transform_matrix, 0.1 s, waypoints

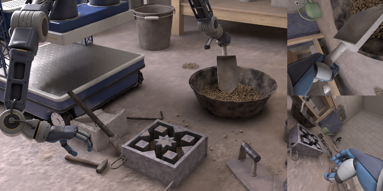R 648 -506 199, 36 31 -88, 67 58 47, 40, tips 12 13 104, 18 66 105, 3 66 105, -10 67 102. L 632 483 228, -51 54 -67, -79 -59 12, 0, tips 13 -44 98, 14 -49 103, 6 -30 62, -8 -29 59. Camera 1356 -1100 830, -54 71 -45, 80 59 -4
right matrix: -0.656 0.665 0.355 0.648 0.754 0.579 0.310 -0.506 0.001 0.472 -0.882 0.199; gripper: 0.040; thumb: 0.012 0.013 0.104; index: 0.018 0.066 0.105; middle: 0.003 0.066 0.105; ring: -0.010 0.067 0.102
left matrix: 0.329 -0.794 -0.510 0.632 -0.594 -0.595 0.542 0.483 -0.734 0.125 -0.667 0.228; gripper: 0.000; thumb: 0.013 -0.044 0.098; index: 0.014 -0.049 0.103; middle: 0.006 -0.030 0.062; ring: -0.008 -0.029 0.059

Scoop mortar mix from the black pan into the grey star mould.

right matrix: -0.653 0.670 0.354 0.648 0.757 0.576 0.308 -0.506 0.002 0.469 -0.883 0.199; gripper: 0.039; thumb: 0.012 0.014 0.104; ring: -0.010 0.066 0.102
left matrix: 0.343 -0.833 -0.434 0.647 -0.632 -0.547 0.549 0.465 -0.695 0.086 -0.714 0.188; thumb: 0.013 -0.034 0.101; index: 0.014 -0.057 0.106; middle: 0.005 -0.032 0.057; ring: -0.008 -0.032 0.052
